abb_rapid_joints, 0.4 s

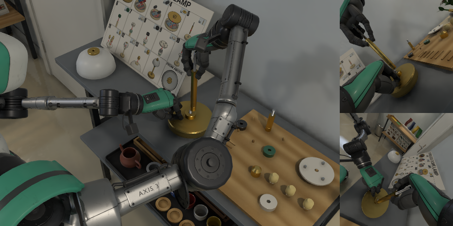R joints 94 27 -53 62 97 -93 -48, 605 -118 181, 0 0 -100, 12 99 0, 9, tips 16 35 124, 24 59 126, 6 59 125, -10 43 56, -22 42 51. L joints 55 20 -62 107 3 -57 49, 561 -93 23, 45 -24 -86, -77 40 -51, 0, tips 12 -51 120, 17 -57 127, 7 -44 69, -10 -42 61, -21 -40 56. Torso joints 197. Base. Camera -13 -540 770, 55 45 -71, 64 -77 1
T_ROB_R: MoveAbsJ [94.3,27.4,-53.0,61.6,97.0,-93.5,-47.8], vmax, fine, tool0;
T_ROB_R: g_MoveTo 8.9;
T_ROB_R: Set_thumb [15.9,35.3,124.4];
T_ROB_R: Set_index [23.9,59.4,125.5];
T_ROB_R: Set_middle [5.9,59.0,125.1];
T_ROB_R: Set_ring [-9.9,42.9,55.6];
T_ROB_R: Set_little [-21.6,41.6,50.8];
T_ROB_L: MoveAbsJ [54.7,19.9,-61.7,106.6,3.4,-57.3,49.0], vmax, fine, tool0;
T_ROB_L: g_MoveTo 0.0;
T_ROB_L: Set_thumb [11.7,-51.0,119.5];
T_ROB_L: Set_index [17.2,-56.7,127.0];
T_ROB_L: Set_middle [6.5,-43.9,69.2];
T_ROB_L: Set_ring [-9.8,-41.5,61.2];
T_ROB_L: Set_little [-21.1,-40.0,55.9];
Set_torso [197.1];
Set_base [0.0,0.0,0.0];

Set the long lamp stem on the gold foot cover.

T_ROB_R: MoveAbsJ [94.3,26.7,-53.1,61.0,96.8,-93.2,-47.8], vmax, fine, tool0;
T_ROB_R: g_MoveTo 0.0;
T_ROB_R: Set_thumb [18.5,53.4,117.6];
T_ROB_R: Set_index [22.5,49.7,122.5];
T_ROB_R: Set_middle [5.7,50.4,121.3];
T_ROB_R: Set_ring [-10.0,43.1,55.2];
T_ROB_R: Set_little [-20.9,40.8,51.5];
T_ROB_L: MoveAbsJ [54.4,19.4,-62.3,103.9,3.6,-56.3,48.8], vmax, fine, tool0;
T_ROB_L: g_MoveTo 0.4;
T_ROB_L: Set_thumb [15.2,-47.6,121.8];
T_ROB_L: Set_index [18.5,-42.0,122.6];
T_ROB_L: Set_middle [6.5,-43.9,69.3];
T_ROB_L: Set_ring [-10.0,-41.5,60.7];
T_ROB_L: Set_little [-20.7,-40.0,56.1];
Set_torso [196.3];
Set_base [-0.2,0.0,0.0];
